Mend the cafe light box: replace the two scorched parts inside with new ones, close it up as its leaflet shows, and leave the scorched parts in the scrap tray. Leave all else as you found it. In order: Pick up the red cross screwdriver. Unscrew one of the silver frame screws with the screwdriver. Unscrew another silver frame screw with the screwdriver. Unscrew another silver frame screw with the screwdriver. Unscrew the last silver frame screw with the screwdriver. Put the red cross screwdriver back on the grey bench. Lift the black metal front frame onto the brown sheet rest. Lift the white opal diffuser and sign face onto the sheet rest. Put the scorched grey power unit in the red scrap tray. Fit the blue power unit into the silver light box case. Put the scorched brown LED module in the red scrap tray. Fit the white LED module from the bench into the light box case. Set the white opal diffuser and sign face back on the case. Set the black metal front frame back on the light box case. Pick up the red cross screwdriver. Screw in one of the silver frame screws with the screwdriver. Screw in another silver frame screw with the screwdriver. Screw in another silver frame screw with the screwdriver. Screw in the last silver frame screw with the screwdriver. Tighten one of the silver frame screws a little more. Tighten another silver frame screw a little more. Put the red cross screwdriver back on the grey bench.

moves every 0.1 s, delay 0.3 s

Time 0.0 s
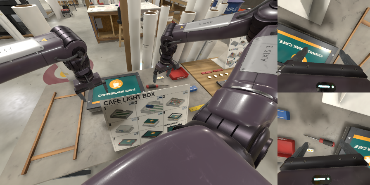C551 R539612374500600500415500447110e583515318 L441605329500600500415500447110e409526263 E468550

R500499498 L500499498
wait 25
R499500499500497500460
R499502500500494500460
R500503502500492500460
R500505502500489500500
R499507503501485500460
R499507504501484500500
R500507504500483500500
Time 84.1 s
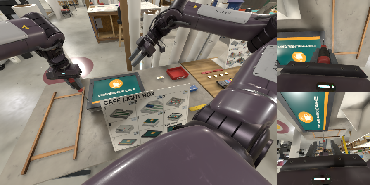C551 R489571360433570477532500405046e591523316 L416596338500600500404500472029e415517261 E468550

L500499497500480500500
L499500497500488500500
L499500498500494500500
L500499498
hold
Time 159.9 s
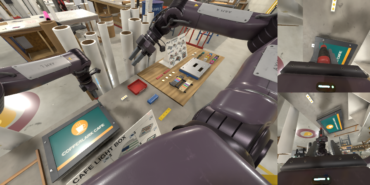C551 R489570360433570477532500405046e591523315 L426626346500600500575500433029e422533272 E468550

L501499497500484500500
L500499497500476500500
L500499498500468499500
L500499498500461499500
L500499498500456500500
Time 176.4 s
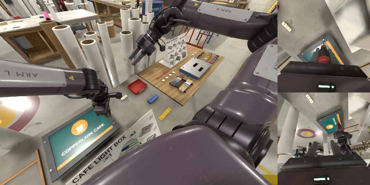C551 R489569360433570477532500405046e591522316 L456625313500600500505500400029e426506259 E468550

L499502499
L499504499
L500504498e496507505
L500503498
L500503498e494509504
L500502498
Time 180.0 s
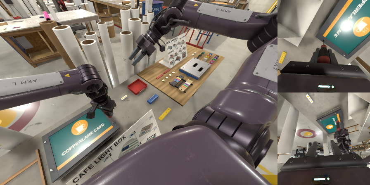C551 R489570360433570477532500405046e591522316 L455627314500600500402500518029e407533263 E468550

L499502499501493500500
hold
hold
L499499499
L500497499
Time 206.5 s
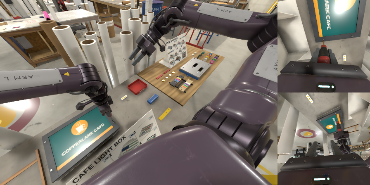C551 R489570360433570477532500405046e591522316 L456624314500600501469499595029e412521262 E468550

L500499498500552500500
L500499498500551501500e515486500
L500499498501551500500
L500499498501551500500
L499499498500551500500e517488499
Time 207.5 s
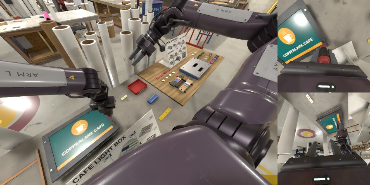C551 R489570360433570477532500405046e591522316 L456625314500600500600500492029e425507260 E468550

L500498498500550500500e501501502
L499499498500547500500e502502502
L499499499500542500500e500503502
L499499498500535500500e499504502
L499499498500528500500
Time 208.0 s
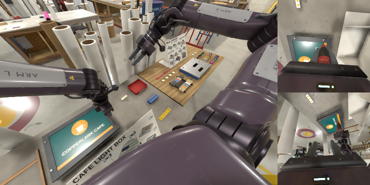C551 R489570360433570477532500405046e591522316 L456625313500600500551500414029e426506259 E468550

L500499498500520500500
L500499499501512500500
L499499498501506500500
L499499498500502500500
hold
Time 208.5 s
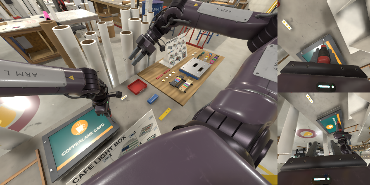C551 R489570360433570477532500405046e591522316 L456624313500600500506500400029e426506259 E468550

hold
L500500498
hold
L500501498e498505504
L500503498
L499503499e495509505
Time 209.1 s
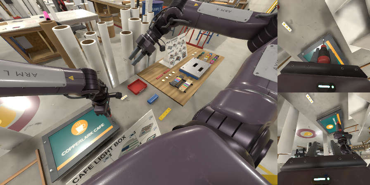C551 R489570360433570477532500405046e591522316 L456624313500600500505500400029e426506259 E468550

L499503499
L500502498
L499501498
L500501498500496501500
L500501498500490501500
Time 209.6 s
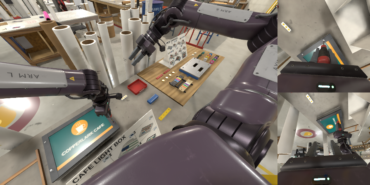C551 R489570360433570477532500405046e591522316 L456626313500600500505500400029e424508260 E468550

L499501498500483500500
L499501498500476500500
L499501498500468500500
L499501498500461500500
L499501498500455500500
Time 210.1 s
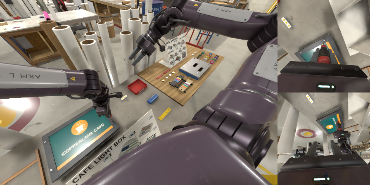C551 R489570360433570477532500405046e591522316 L456626313500600500524500403029e422510261 E468550

L499501498500450500500
L500501498500448500500
L500501499500448500500
L499501499500448500500
L499501499500448499500e491515503
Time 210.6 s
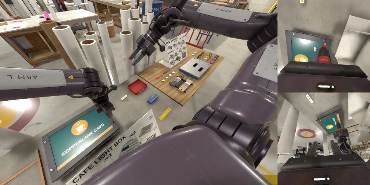C551 R489570360433570477532500405046e591522316 L456626313500600500587500450029e415517262 E468550

L499501498501448499500
L499501498501448500500
L499501499500448500500e495514503
L499501499500447500500e498510503
L500501499500447500500
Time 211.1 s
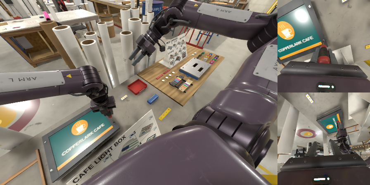C551 R489570360433570477532500405046e591522316 L456627313500600501590499544029e410525263 E468550

L500501499500448500500
L499501499500448500500e496513502
L499501498501448500500e497507500
L499501498501448500500e501499500
L499501498500448500500e501500501
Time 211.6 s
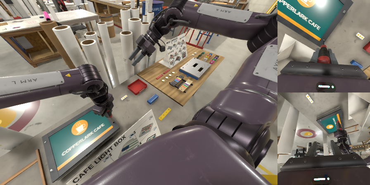C551 R489570360433570477532500405046e591522316 L456626314500600500513500599029e407531263 E468550

L499501499500448500500e501501501
L498500499500449500500e501501501
L498501498500452500500e501501501
L499501498501457500500e502498501
L499501498501465501500
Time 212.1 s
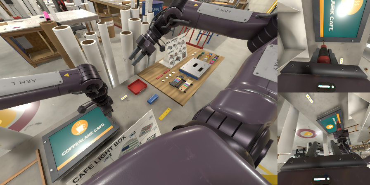C551 R489570360433570477532500405046e591522316 L456626313500600500425500566029e407531263 E468550

L499501498500472501500
L499501499500480500500
L499501498500487500500
L499501498
hold
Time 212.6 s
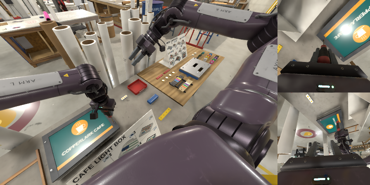C551 R489570360433570477532500405046e591522316 L455626313500600500400500504029e406533263 E468550

L499501498500500501500
hold
hold
L498499498
L498497498
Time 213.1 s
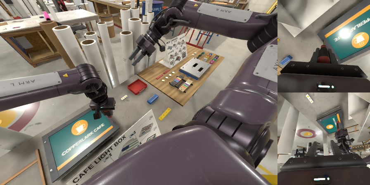C551 R489570360433570477532500405046e591522316 L456626313500600500400500495029e406533263 E468550

L499494498
L499492498500501501500
L501495498500505500500
L501498498500509500500e503495500
L500500499500516500500
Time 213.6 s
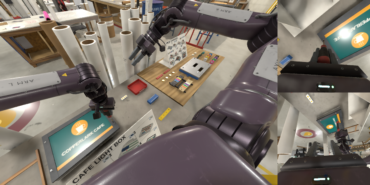C551 R489570360433570477532500405046e591522316 L455625313500600500400500496029e406532262 E468550

L499499499500524500500
L499499499501532500500
L500499498501538500500e506490500
L500499498500544500500
L501499498500549500500
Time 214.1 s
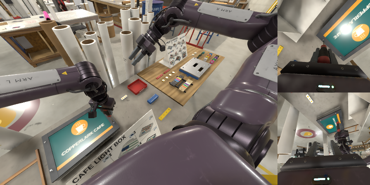C551 R489569360433570477532500405046e591522316 L455624313500600500404500526029e407529262 E468550

L501499499500551500500e510486501
L500499499500552500500
L500499499500552500500
L500499498501551500500e511487500
L500499498501551500500
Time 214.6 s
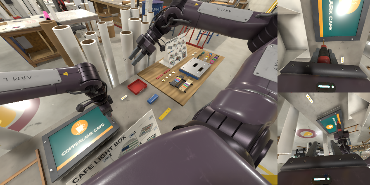C551 R489570360433570477532500405046e591522316 L456624313500600500460500592029e411522262 E468550

L500499498501551500500
L500499498500551500500e514487499
L500498498500551501500
L500499498501552500500
L499499498501552500500
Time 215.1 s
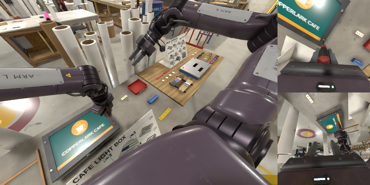C551 R489570360433570477532500405046e591523316 L456624313501600500554499584029e417514261 E468550

L499499498500551500500e517488499
L499499498500551500500
L499499498500551500500e510495500
L499499498500551500500e502501501
L499499498501551500500e502500502
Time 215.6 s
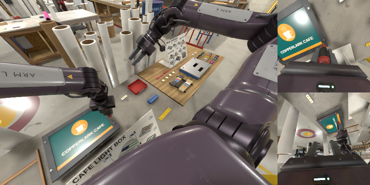C551 R489570360433570477532500405046e591522316 L456624313500600500600500502029e425507259 E468550

L499499498501551500500e501501502
L500499498500547500500e500503502
L500499498500542500500e500503502
L500498499500535500500
L500499499500528500500e502501502
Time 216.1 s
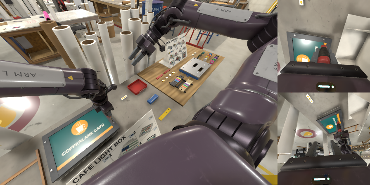C551 R489570360433570477532500405046e591522316 L456624313500600500558500419029e425506259 E468550

L500499498500519500500e497505503
L499499498500512500500
L499499498501506500500
hold
L500499498500500500500
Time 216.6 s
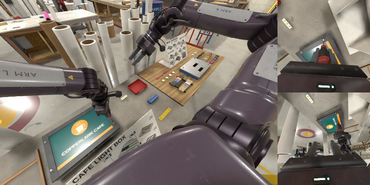C551 R489570360433570477532500405046e591522316 L456624313500600500507500400029e425506259 E468550

hold
hold
L500500499
L500501499
L500503499
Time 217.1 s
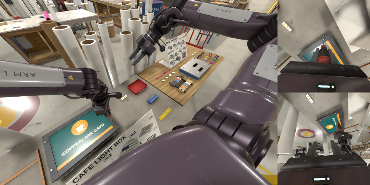C551 R489570360433570477532500405046e591522316 L456624313500600500505500400029e425506259 E468550

L500504499
L500504498
L500503498
L500502498
L500502498
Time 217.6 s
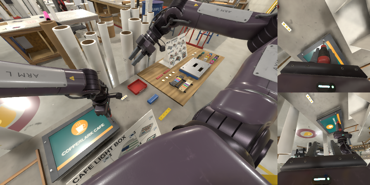C551 R489570360433570477532500405046e591522316 L456626313500600500505500400029e425507260 E468550

L500502498500496500500
L500502498500491500500
L499503498500484500500
L499503498500476499500
L499503498500468499500
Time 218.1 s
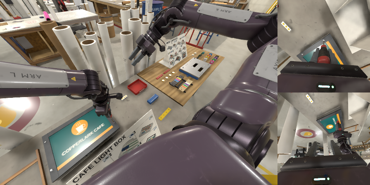C551 R489570360433570477532500405046e591522316 L456626314500600500511500401029e425508261 E468550

L500503498501461500500
L500503498500454500500
L500503499500450499500
L499503499500448499500
L500503499501448499500
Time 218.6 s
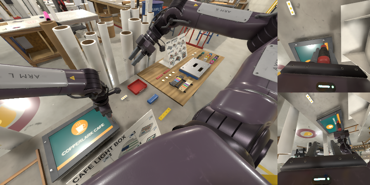C551 R489570360433570477532500405046e591522316 L456626314499600500569500428029e419513262 E468550

L499503498501448499500e489516503
L499503499501448499500
L500503499500448499500
L500503499500448500500
L500502499501448499500e492516502
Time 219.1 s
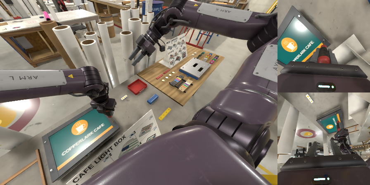C551 R489570360433570477532500405046e591522316 L456626314500600500600500506029e413521263 E468550

L499502499501447499500
L499502499501447499500
L499502499501448499500
L499502499501448499500e496511501
L499502499501448500500e500502501
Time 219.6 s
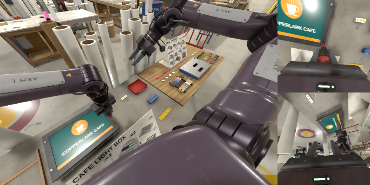C551 R489570360433570477532500405046e591522316 L456626314500600500541500591029e408529264 E468550

L500502499501448500500e501502501
L499502499501448500500e501501501
L499502499501448500500e499504501
L499502499501449499500e500501500
L499503498501452499500
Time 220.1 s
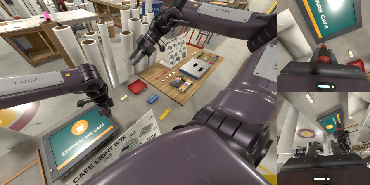C551 R489570360433570477532500405046e591522316 L456626314500600500455500589029e407531264 E468550

L499503498501457500500e499506501
L499503498500464500500e502499501
L499503499500472500500
L499503498501480500500e501502501
L499503498501487500500
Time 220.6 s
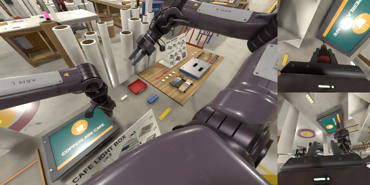C551 R489569360433570477532500405046e591522316 L456626314500600500401500517029e407531263 E468550

L499503498501493500500
hold
hold
L499501498500500500500
L499498499
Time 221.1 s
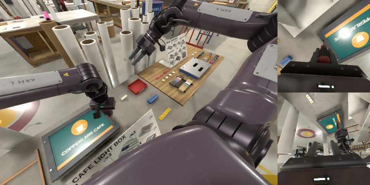C551 R489569360433570477532500405046e591522316 L456626314500600501400500495029e407531263 E468550

L499496498
L499493498
L499494498501504500500
L499497498500510500500
L499499498500517500500
L500499499500524500500
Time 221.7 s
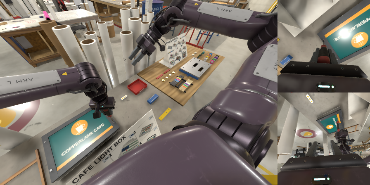C551 R489569360433570477532500405046e591522315 L456624313500600501400500498029e406530262 E468550

L500499499500531500500e506491501
L500499499500538500500
L501499498501545500500
L501499498501549500500e509487501
L500500498500551501500
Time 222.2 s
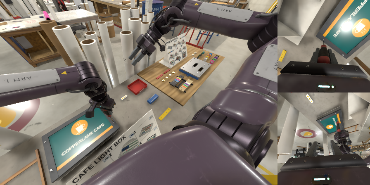C551 R489569360433570477532500405046e591522316 L455624313500600500408500540029e408526262 E468550

L500500498500551501500
L500500499500551500500e511487499
L500499499501551500500
L500498499501552500500
L500499498500551500500e513486500
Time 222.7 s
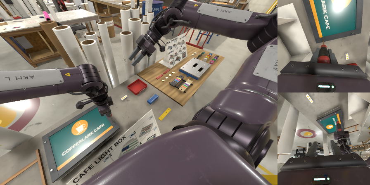C551 R489570360433570477532500405046e591523316 L456625313500600500478500598029e413520262 E468550

L500499498500551500500
L500499497500551500500
L500499498500547500500
L500499498501542500500e514490499
L500499498501535500500
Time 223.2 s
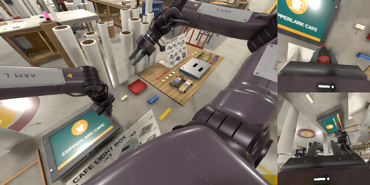C551 R489570360433570477532500405046e591522316 L456625313500600500576500565029e419512261 E468550

L500499498500528500500
L500499498500519500500
L499499499500512500500
L499499499500506500500
hold
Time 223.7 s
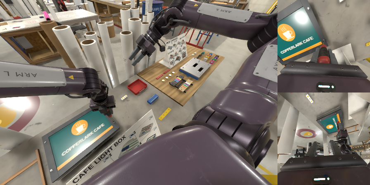C551 R489570360433570477532500405046e591522316 L456624313500600500599500513029e424507260 E468550

L500499498
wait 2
L500500498
hold
L499502498
L499503498
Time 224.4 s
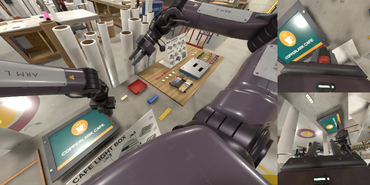C551 R489570360433570477532500405046e591522316 L456624314500600500600500505029e425507260 E468550

L500503498
L500502498
L500501498
L500501498
L500501498500496500500
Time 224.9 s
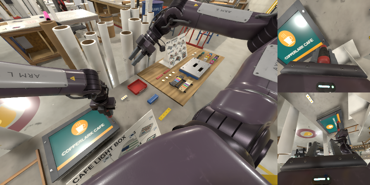C551 R489570360433570477532500405046e591522316 L456626313500600500600500505029e425508260 E468550

L500502498500491500500
L499502499500483499500
L499502499500476499500e495507503
L499501498500468500500
L500501498500461500500
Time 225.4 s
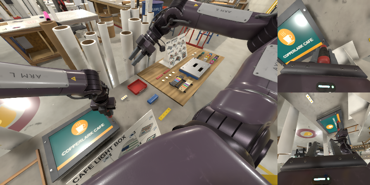C551 R489570360433570477532500405046e591522316 L456626314500600500598500519029e423509261 E468550

L500501499500454499500
L499501499500450499500
L499501499500449500500e489515503
L499501499500448500500
L499501498500447500500
